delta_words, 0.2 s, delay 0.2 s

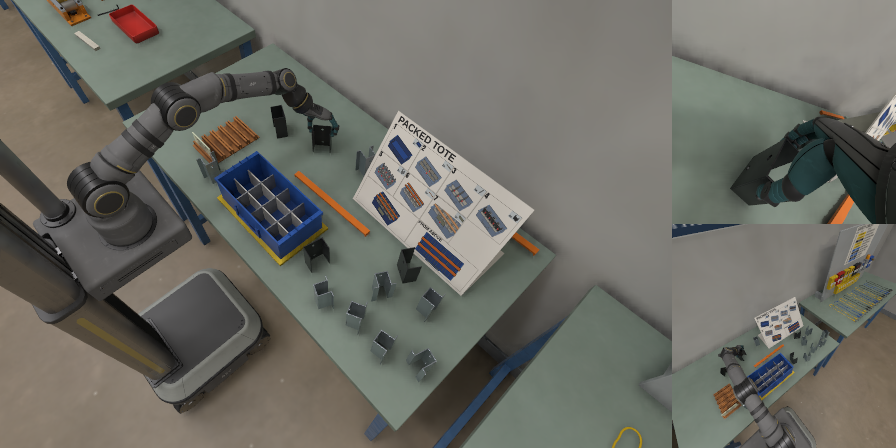R -39 952 933, 0 100 0, 99 0 -12, 55, tips 13 5 104, 18 73 105, 3 73 105. Base. Camera 1031, 0 85 52, 100 0 0

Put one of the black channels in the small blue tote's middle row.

R up 1 close 17t501523498i499486499m500492499 B500500500
